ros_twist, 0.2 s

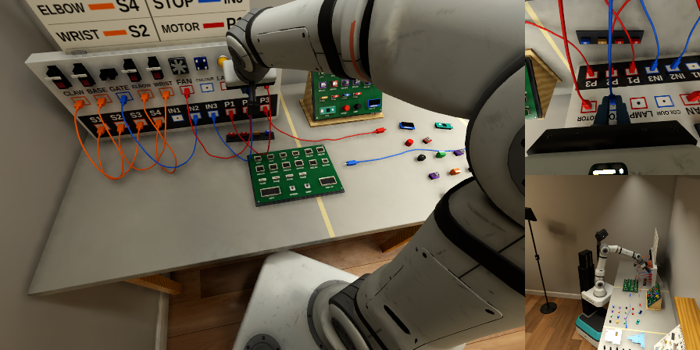R 452 393 157, 54 32 -78, -52 86 0, 11. Base. Head 21 56. Camera -10 175 498, 52 20 -83, 36 -93 0

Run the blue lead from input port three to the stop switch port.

twist: {linear: {x: 0.016, y: 0.012, z: -0.007}, angular: {x: 0.00, y: 0.00, z: 0.00}}
gripper: {position: 0.000}
cmd_vel: {linear: {x: 0.000, y: 0.000}, angular: {z: 0.00}}
head: {pan: 0.00, tilt: 0.00}
